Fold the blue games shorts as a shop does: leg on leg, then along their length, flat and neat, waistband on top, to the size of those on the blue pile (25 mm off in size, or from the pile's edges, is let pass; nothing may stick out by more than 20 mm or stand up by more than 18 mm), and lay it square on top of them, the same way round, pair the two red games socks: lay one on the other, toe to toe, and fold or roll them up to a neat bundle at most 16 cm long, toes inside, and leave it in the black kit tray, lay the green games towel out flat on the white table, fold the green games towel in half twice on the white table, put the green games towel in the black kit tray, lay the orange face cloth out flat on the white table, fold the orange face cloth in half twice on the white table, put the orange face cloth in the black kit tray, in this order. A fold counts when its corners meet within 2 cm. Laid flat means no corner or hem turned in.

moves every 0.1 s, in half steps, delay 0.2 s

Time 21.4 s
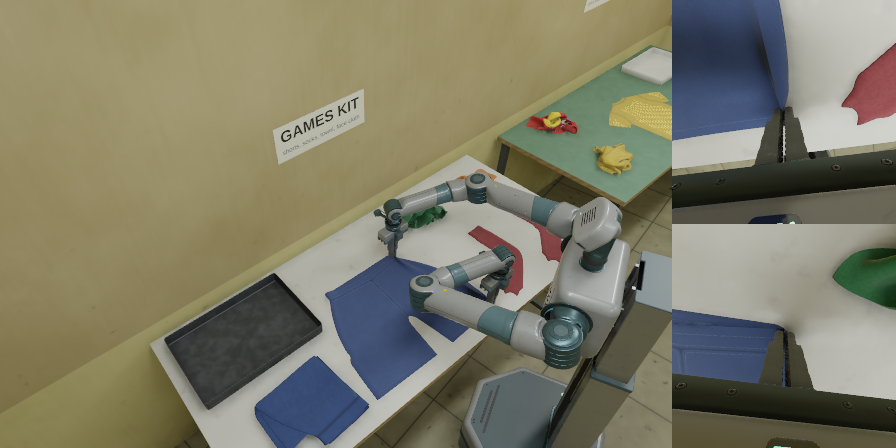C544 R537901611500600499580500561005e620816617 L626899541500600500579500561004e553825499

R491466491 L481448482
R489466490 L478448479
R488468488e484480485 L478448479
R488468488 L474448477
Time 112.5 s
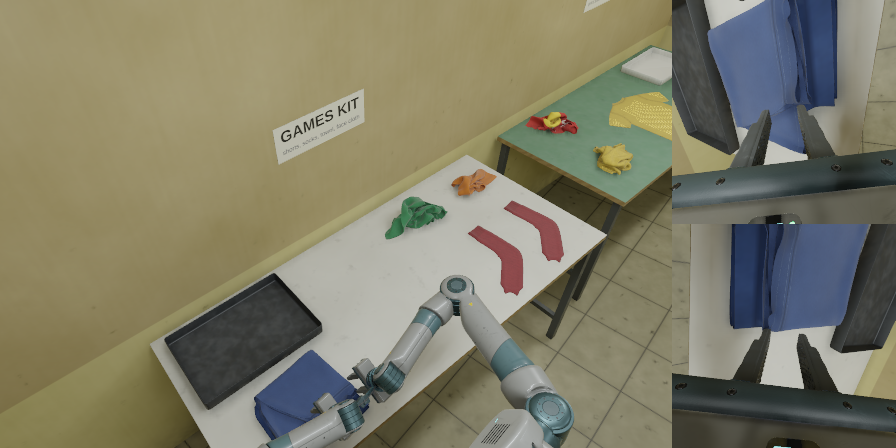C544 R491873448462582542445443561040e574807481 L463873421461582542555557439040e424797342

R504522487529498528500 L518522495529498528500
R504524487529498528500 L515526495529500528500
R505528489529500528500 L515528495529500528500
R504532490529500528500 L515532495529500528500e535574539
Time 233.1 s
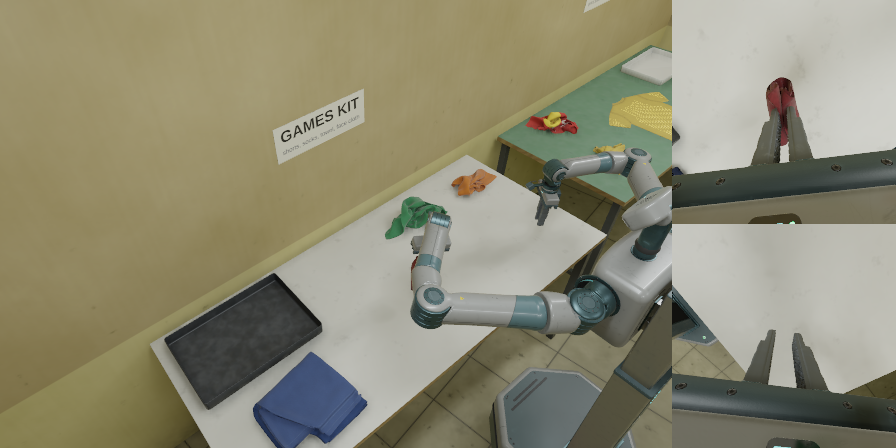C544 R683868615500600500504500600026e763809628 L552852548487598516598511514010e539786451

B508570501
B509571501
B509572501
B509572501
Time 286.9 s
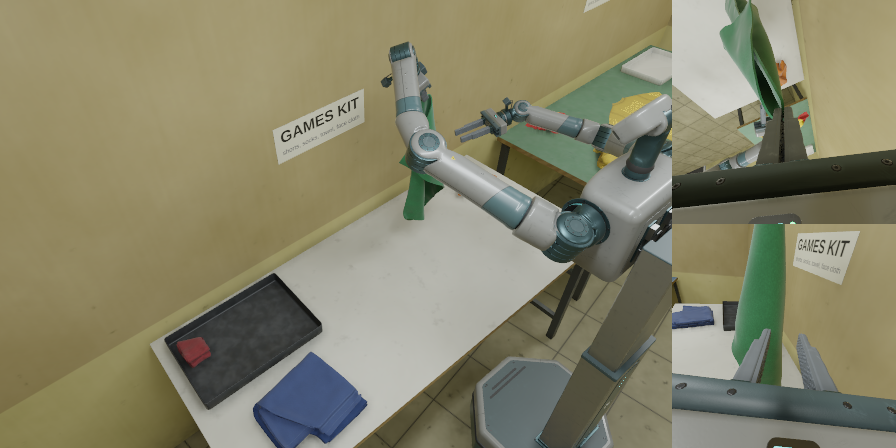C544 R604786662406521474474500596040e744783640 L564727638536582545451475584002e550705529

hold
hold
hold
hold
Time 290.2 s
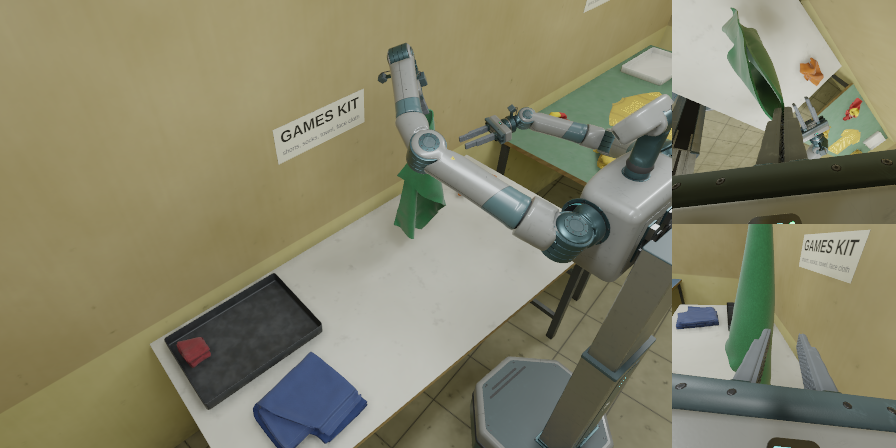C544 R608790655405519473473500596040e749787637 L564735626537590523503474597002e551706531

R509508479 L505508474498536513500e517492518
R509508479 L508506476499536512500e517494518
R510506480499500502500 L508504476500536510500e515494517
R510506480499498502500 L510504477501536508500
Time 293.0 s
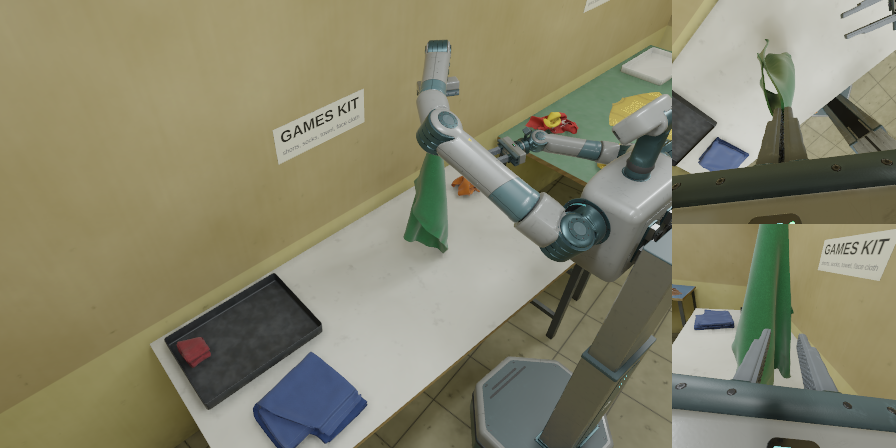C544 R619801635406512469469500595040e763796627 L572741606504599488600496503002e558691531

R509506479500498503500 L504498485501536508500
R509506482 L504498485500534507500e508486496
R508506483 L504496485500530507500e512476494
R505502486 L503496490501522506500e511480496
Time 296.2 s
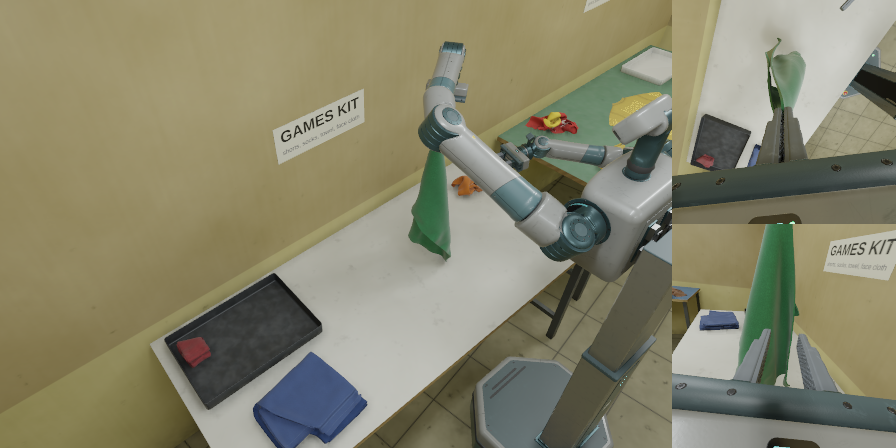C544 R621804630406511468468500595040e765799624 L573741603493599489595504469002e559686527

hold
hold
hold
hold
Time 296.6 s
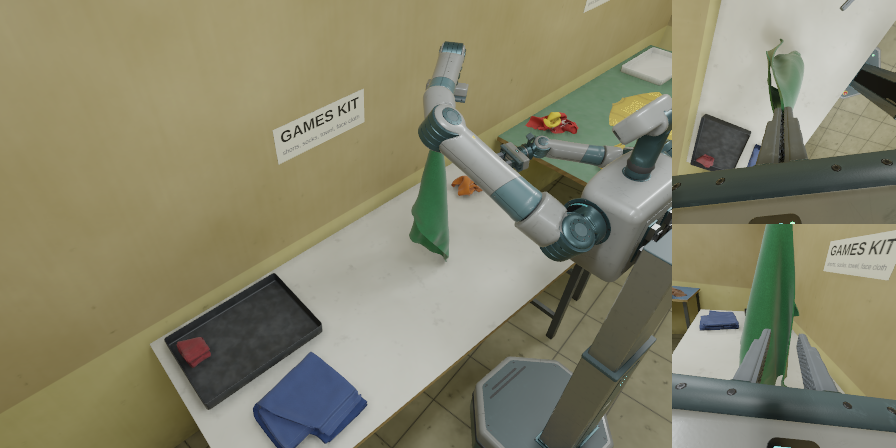C544 R621804630406511468468500595040e765799624 L573741603493599489595504469002e559686527

hold
hold
hold
hold
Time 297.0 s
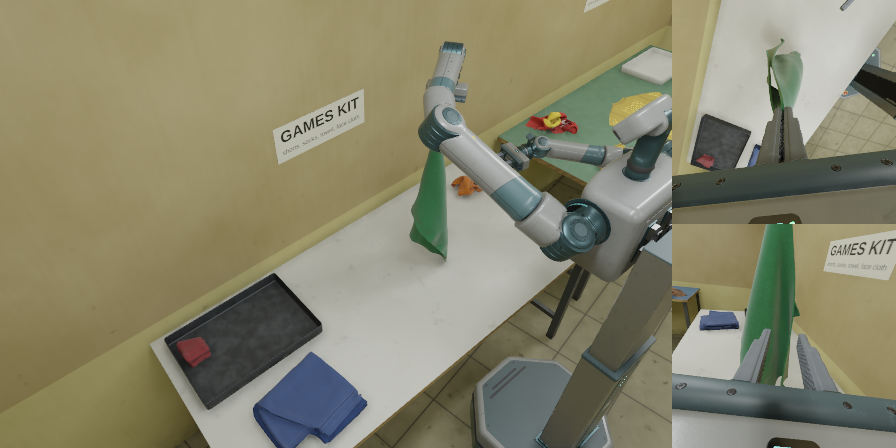C544 R621804630406511468468500595040e765799624 L573741603493599489595504469002e559686527

hold
hold
hold
hold
hold
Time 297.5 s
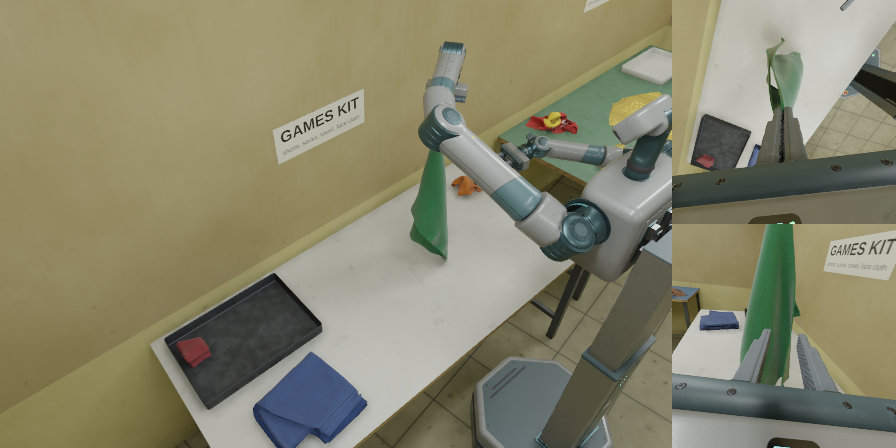C544 R621804630406511468468500595040e765799624 L573741603493599489595504469002e559686527

hold
hold
hold
hold
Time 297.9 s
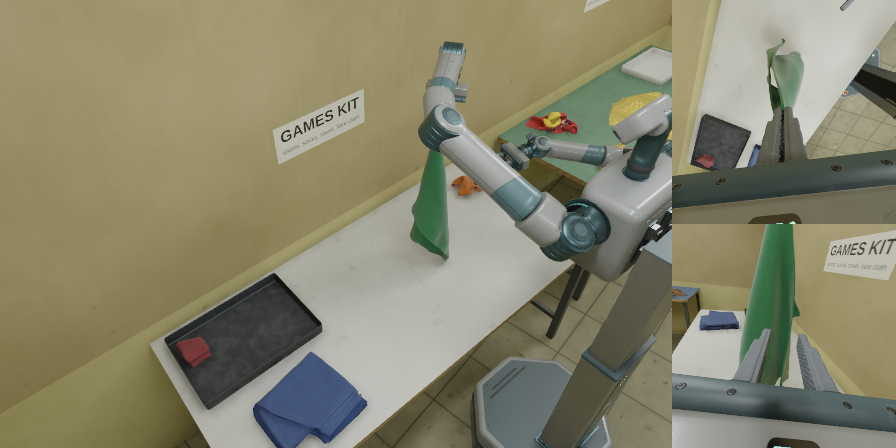C544 R621804630406511468468500595040e765799624 L573741603493599489595504469002e559686527

hold
hold
hold
hold
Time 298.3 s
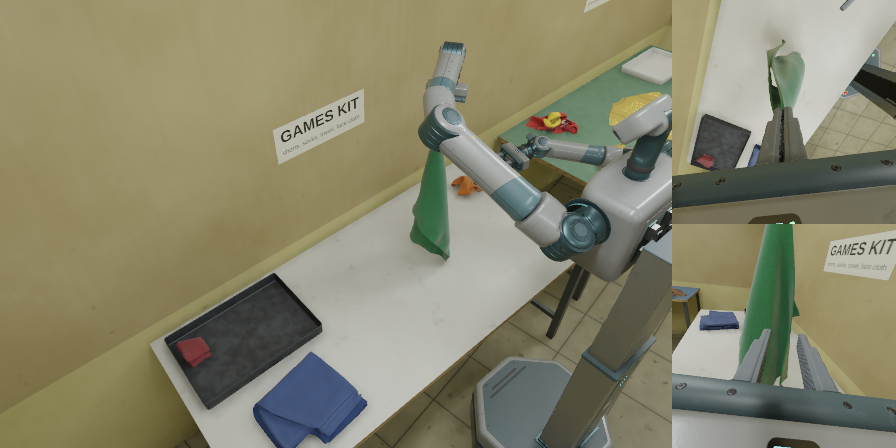C544 R621804630406511468468500595040e765799624 L573741603493599489595504469002e559686527

hold
hold
hold
hold
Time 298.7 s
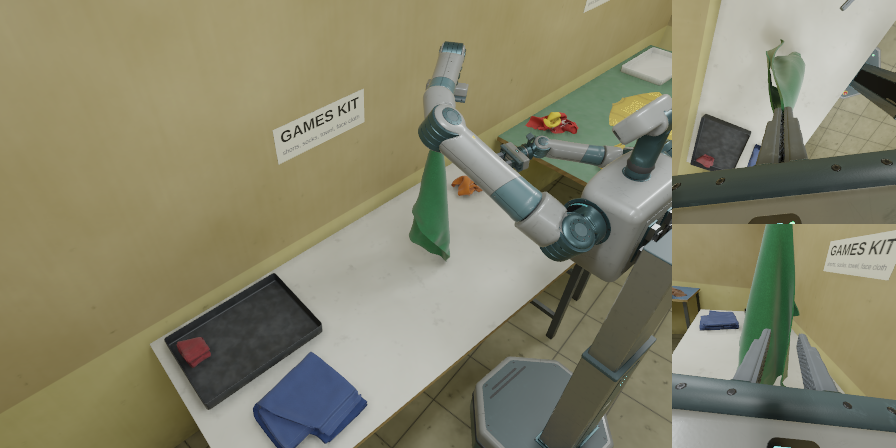C544 R621804630406511468468500595040e765799624 L573741603493599489595504469002e559686527

hold
hold
hold
hold
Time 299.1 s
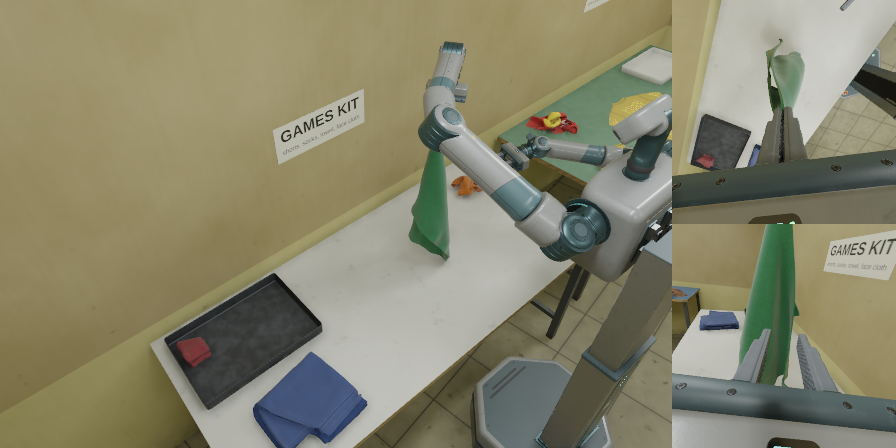C544 R621804630406511468468500595040e765799624 L573741603493599489595504469002e559686527

hold
hold
hold
hold
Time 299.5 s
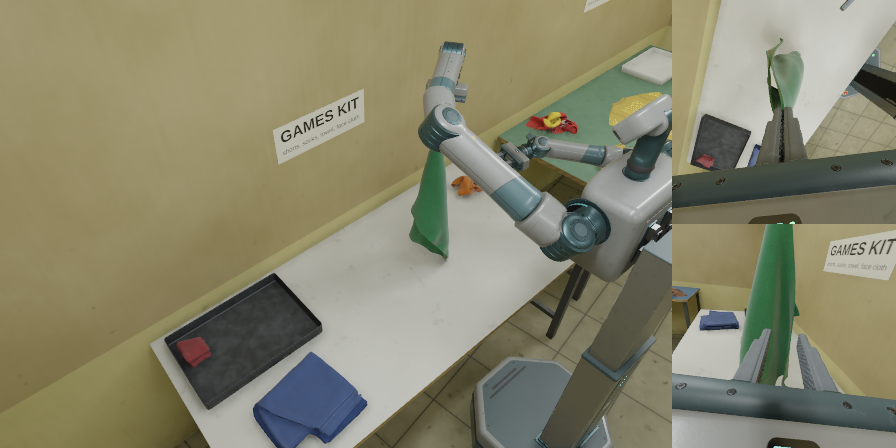C544 R621804630406511468468500595040e765799624 L573741603493599489595504469002e559686527

hold
hold
R500498497
R498506499
R497516500
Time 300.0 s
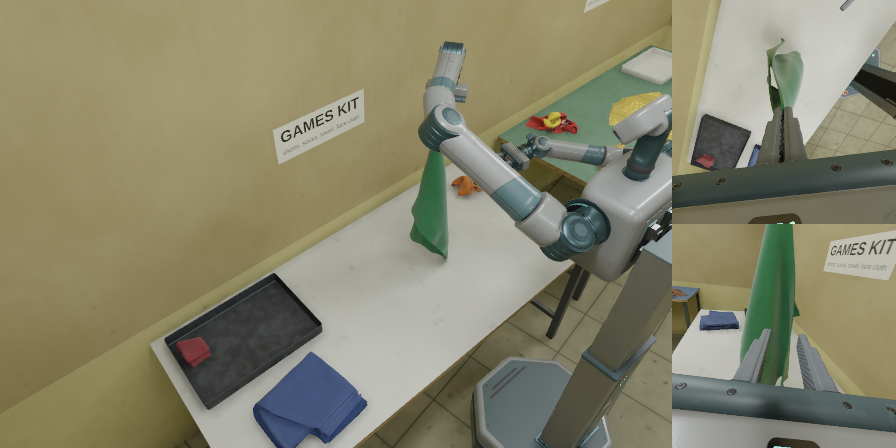C544 R621804630406511468468500595040e765799624 L573741603493599489595504469002e559686527

R492534504499498502500
R488550506
R483568509499496504500
R478580509499496504500e449552474
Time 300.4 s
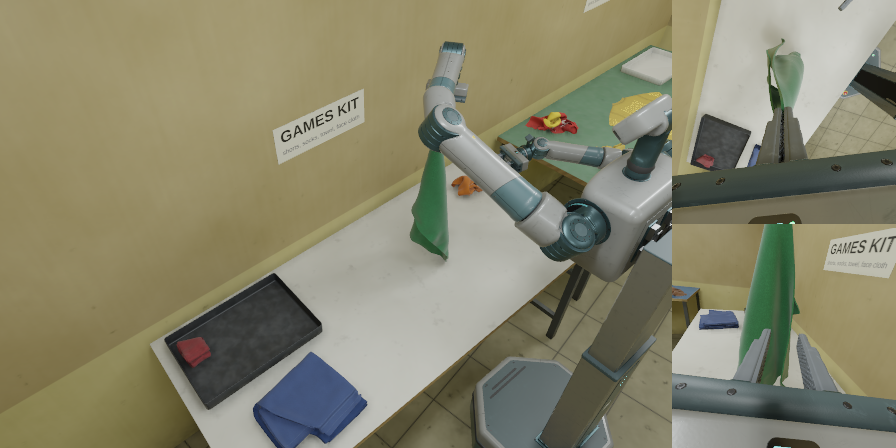C544 R621808631406510467467500594040e763803622 L573741603493599489595504469002e559686527

R474586508499496504500
R472586504498496503500
R472586501498496503500
R470584500499496504500
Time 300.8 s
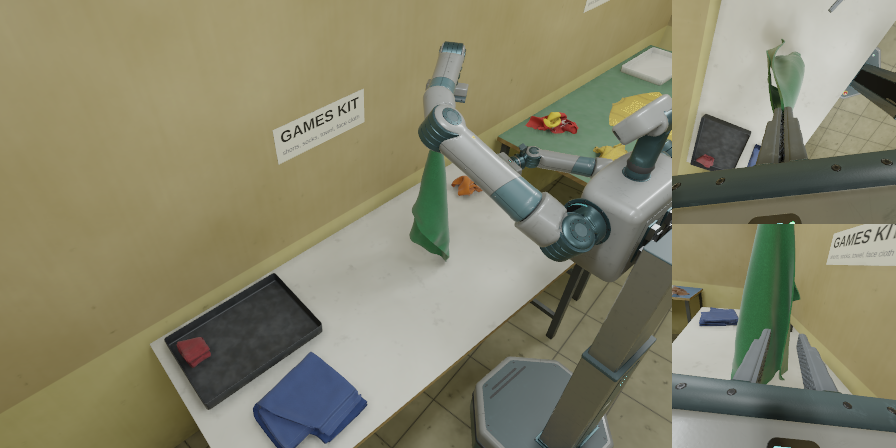C544 R617821633407507465465500594040e754812617 L573741603493599489595504469002e559686527

R470582500500496503500e430534480
R470582497500496503500e428528483
R466580495499496502500e425524483
R464580491498496503500e417524480
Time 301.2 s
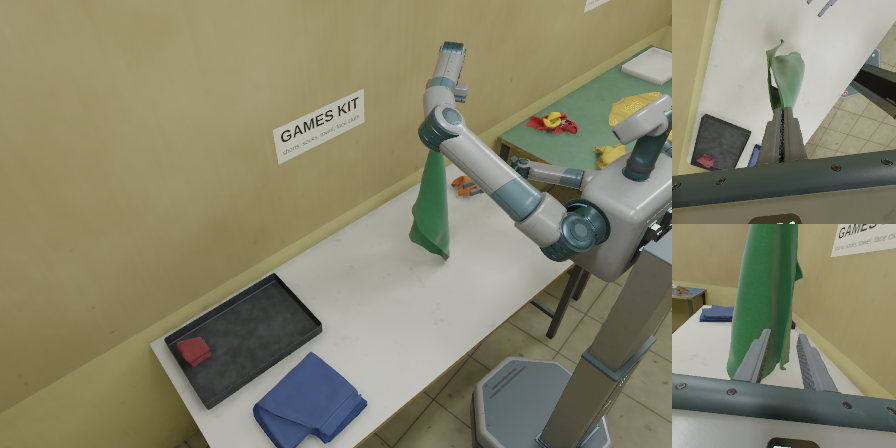C544 R612834634408505462462500593040e746818614 L573741603493599489595504469002e559686527

R460578487498496503500e412520481
R458576483
R456570482500498503500
R459560481500498503500
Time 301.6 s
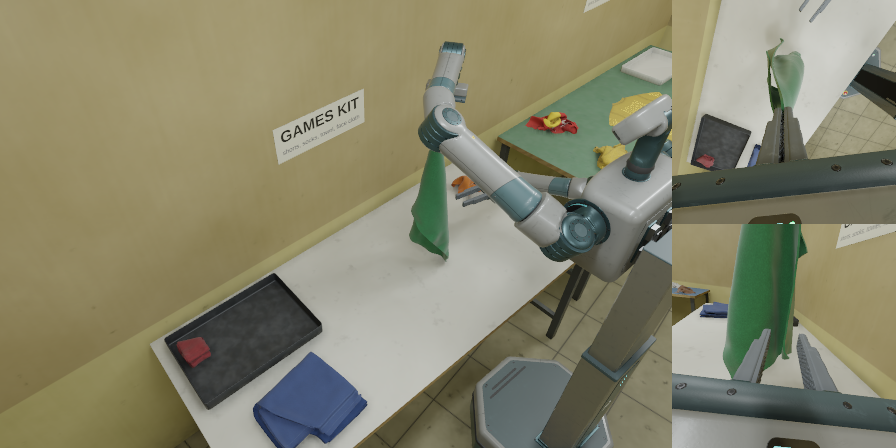C544 R606850633409502459459500591040e730823610 L573741603493599489595504469002e559686527

R469544481
R478530486500498500500
hold
R496504495
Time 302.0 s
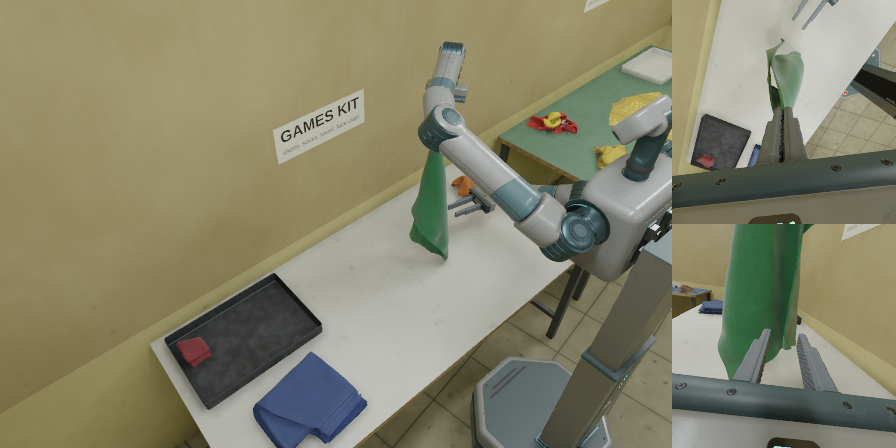C544 R600859631409500458458500591040e720824607 L573741603493599489595504469002e559686527

hold
hold
hold
R501498498
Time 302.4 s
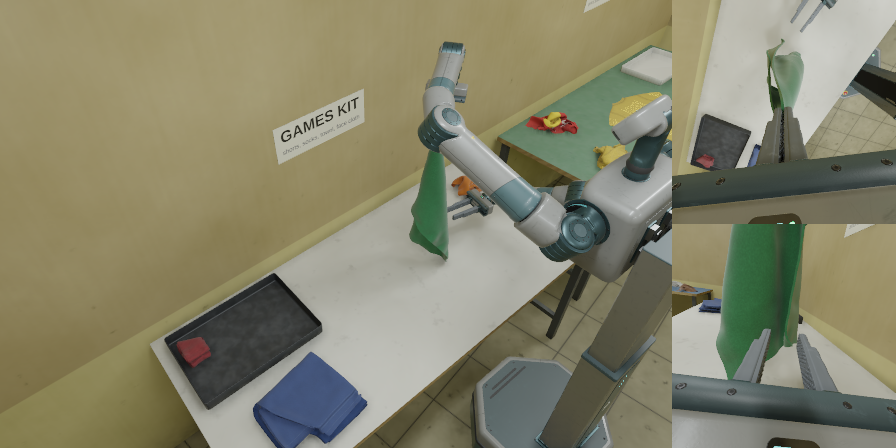C544 R598861630409500458458500591040e717824607 L573741603493599489595504469002e559686527

hold
R498500499
R491504498501502498500
R480512500502502494500
R466522499504504491500
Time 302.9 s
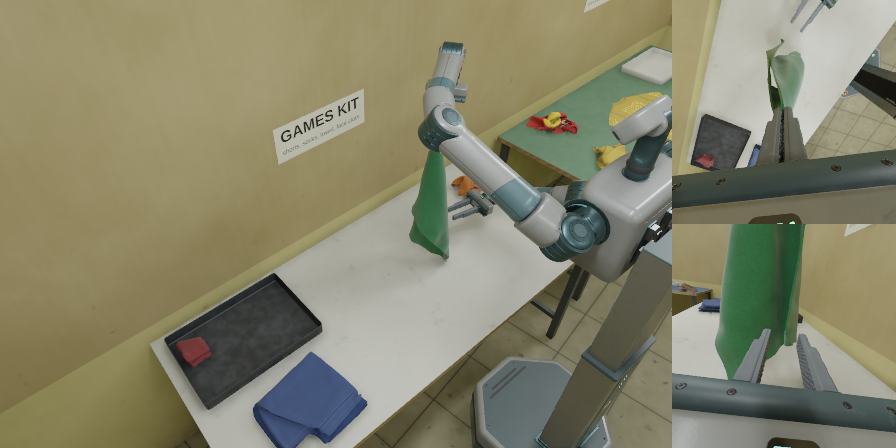C544 R598861630409500458458500591040e716824607 L573741603493599489595504469002e559686527

R452528496506506489500
R443530489505508486500
R441524482505508486500
R441518472
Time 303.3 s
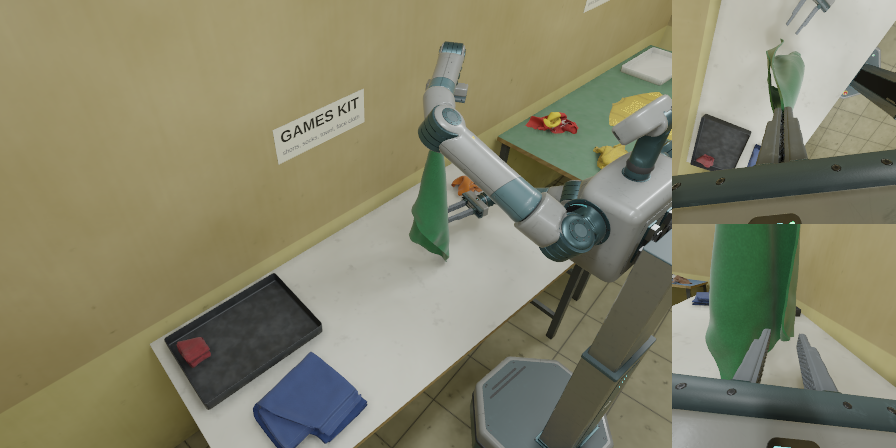C544 R592865630408505460460500592040e712823606 L573741603493599489595504469002e559686527

R444510468
R447506464e443488489
R454500468e452488491
R467498475e462490494
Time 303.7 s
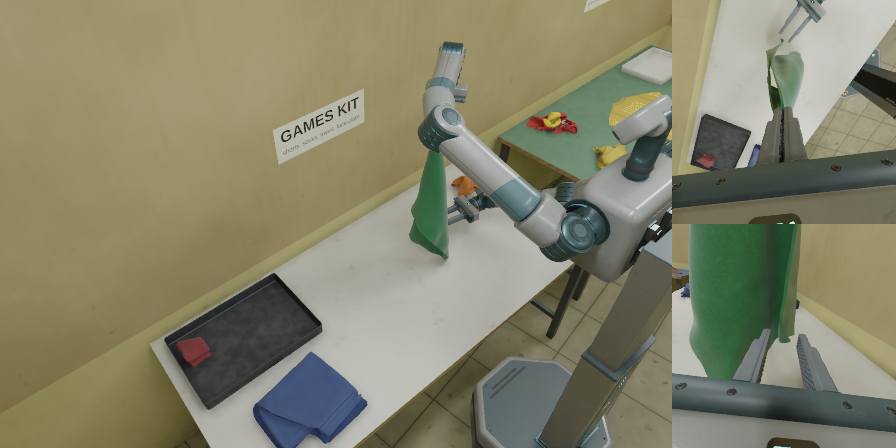C544 R580869625408510463463500593040e703823603 L573741603493599489595504469002e559686527

R481498483e474494495
Re481496498
hold
hold
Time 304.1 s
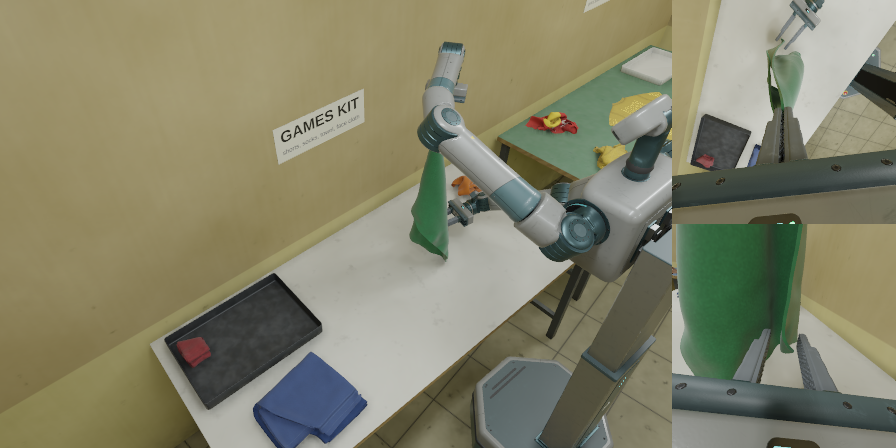C544 R576869622408511463463500593040e699822602 L573741603493599489595504469002e559686527

hold
hold
hold
R504496498
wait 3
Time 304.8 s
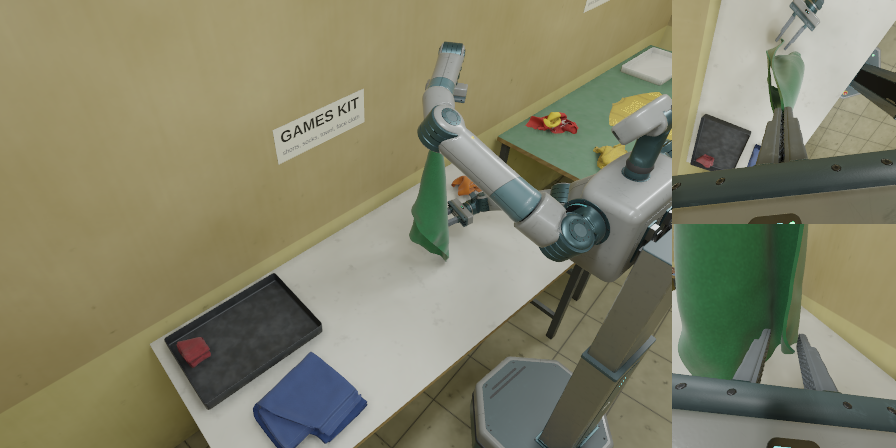C544 R575869622408511463463500593040e699822602 L573741603493599489595504469002e559686527

hold
R502498497500500500494
R504498495
hold
R506496495502500501494
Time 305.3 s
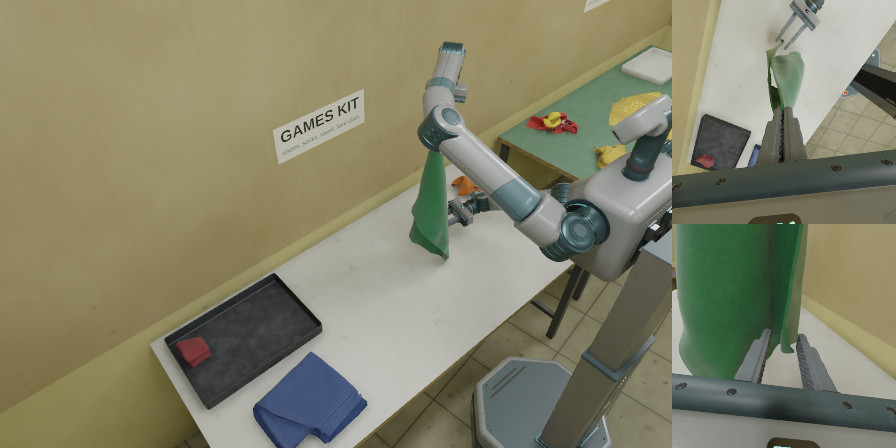C544 R576869622408511463463500593034e699822602 L573741603493599489595504469002e559686527

hold
R502496497500500500494
hold
R501496498500500500494
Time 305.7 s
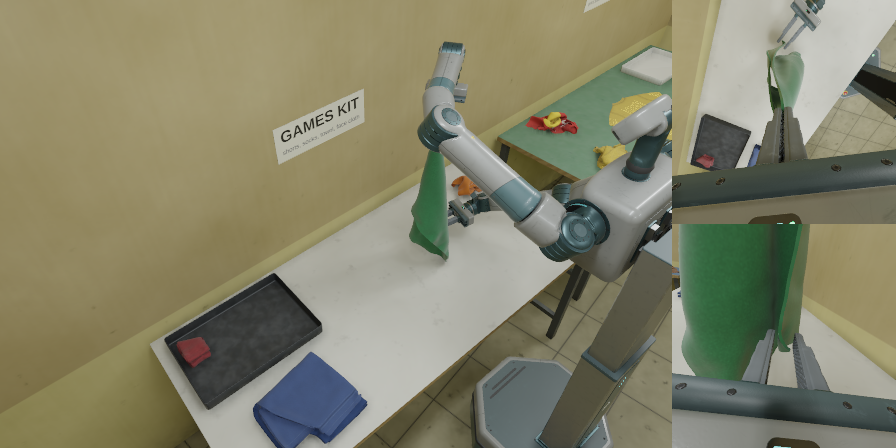C544 R576869622408511463463500593022e700823602 L573741603493599489595504469002e559686527

hold
R502496497500500500494
hold
R502498497500500500497
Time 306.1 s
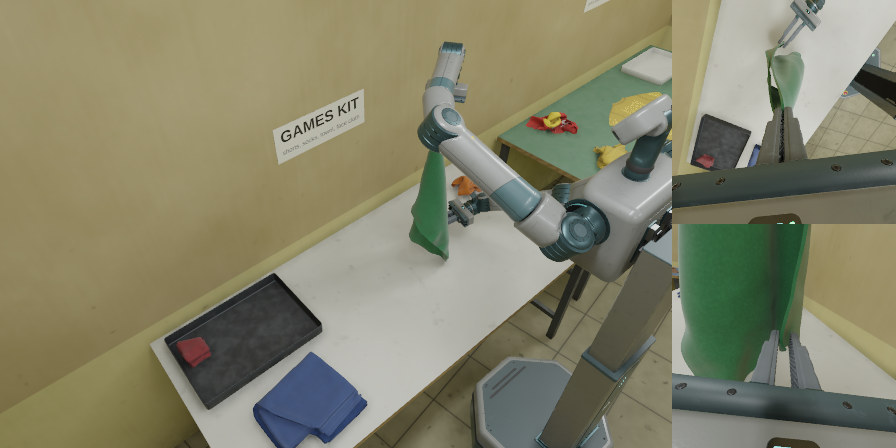C544 R576869622408511463463500593010e700823602 L573741603493599489595504469002e559686527

hold
R501498498500500500497
R501496498
hold
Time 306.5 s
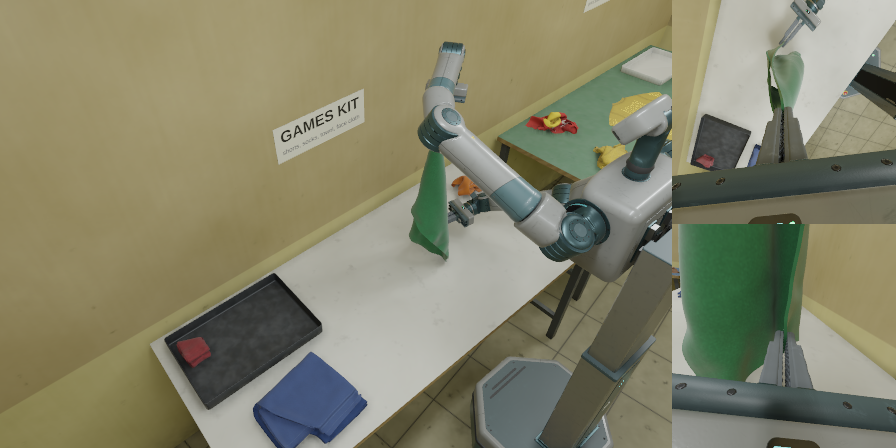C544 R576869622408511463463500593003e700823602 L573741603493599489595504469002e559686527

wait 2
R502496497502500501504
hold
R504496498
R507490500501500498500 L500498497502502501500
R514482505502500497500 L498498496503504502500
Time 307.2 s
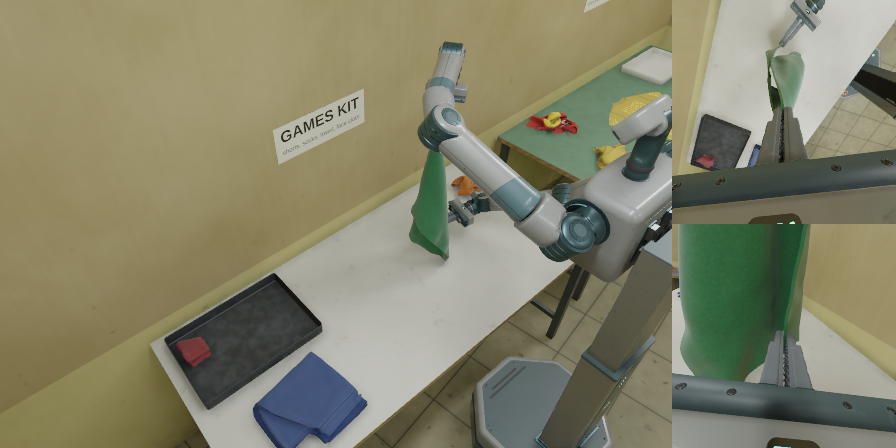C544 R576869622408511463463499593003e700823602 L573741603493599489595504469002e559686527

R522466511505500494500 L495498494504506501500
R532452517506500492500 L490498493506508502500
R539438522508502489500 L487500490506512502500
R545432524510502487500 L484504491508514503500
